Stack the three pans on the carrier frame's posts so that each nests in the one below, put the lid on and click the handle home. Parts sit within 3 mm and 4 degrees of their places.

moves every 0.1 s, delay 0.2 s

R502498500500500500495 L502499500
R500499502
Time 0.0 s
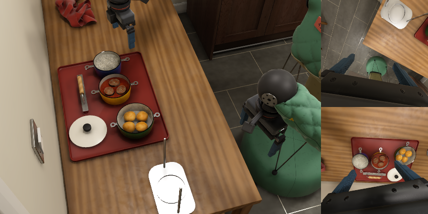C554 R465723487500600500552500414110e508720594 L564719381500600500448500586110e664717326

R497501505500501500482e500498500
R492507511500503500500e502491509
R486512519500505500481e504483517
R481518525500506500500e506481522 L501498501
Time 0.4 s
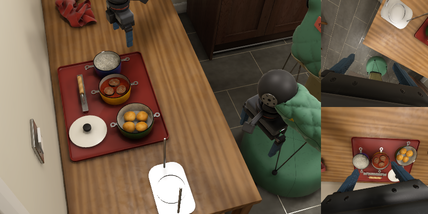C554 R463725489500600501550500414092e508718597 L564719381500600500448500586110e664717326

R478521528500507501482e506487520
R476526530500507501500e506500517
R477528529499507500482e505511513
R477530529499507500500e505513512
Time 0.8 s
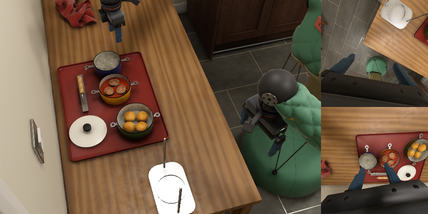C554 R454734500500600501542501409055e512712608 L564719382500600500448500586110e664717326

R479532527500507500486e504512509
R482534525500508500500
R484537522500508501500
R487535517500506501500
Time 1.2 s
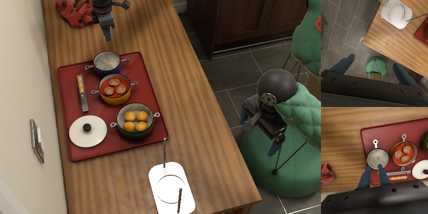C554 R445747510501600500533500406022e514715614 L564719382500600500448500586110e664717326

R491533511
R494527507
R498518503
R500509501
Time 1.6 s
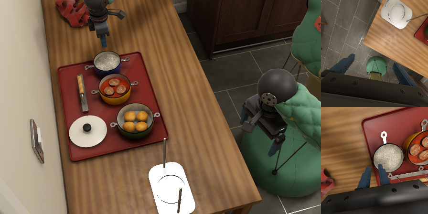C554 R439763517500600500527500404022e516722618 L564719382500600500448500586110e664717326

hold
hold
hold
hold
hold
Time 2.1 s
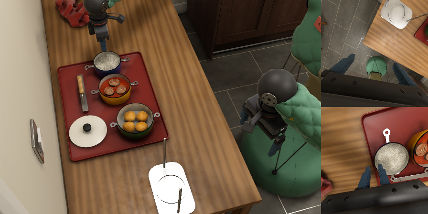C554 R439766518500600500527500404022e517723618 L564719382500600500448500586110e664717326

R503496500
hold
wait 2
R501500499500500500497
R501503499
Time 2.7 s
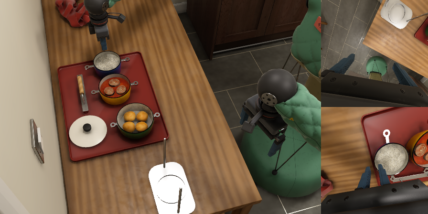C554 R439765518500600500527500404022e517722619 L564719382500600500448500586110e664717326

R501507499
R501510499500500500497
R501512499
R500513500
